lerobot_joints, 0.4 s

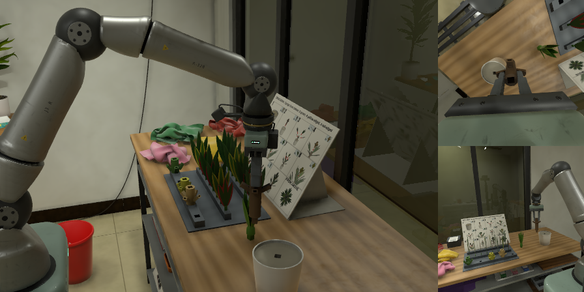R joints -14 27 -23 89 11 68 13, 576 -32 251, -2 0 -100, 42 91 -1, 26. Torso joints 505. Base. Camera 230 -918 703, 26 89 -37, 96 -29 -2
{"j1.pos": -13.8, "j2.pos": 26.6, "j3.pos": -23.5, "j4.pos": 88.5, "j5.pos": 10.7, "j6.pos": 68.1, "j7.pos": 13.4, "grip.pos": 24, "t1.pos": 504.9, "forward.pos": 0.0, "left.pos": 0.0, "turn_left.pos": 0.0}

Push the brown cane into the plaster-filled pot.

{"j1.pos": -5.1, "j2.pos": 30.9, "j3.pos": -24.8, "j4.pos": 83.9, "j5.pos": 13.5, "j6.pos": 68.3, "j7.pos": 9.2, "grip.pos": 0, "t1.pos": 504.9, "forward.pos": 0.0, "left.pos": -0.2, "turn_left.pos": 0.0}
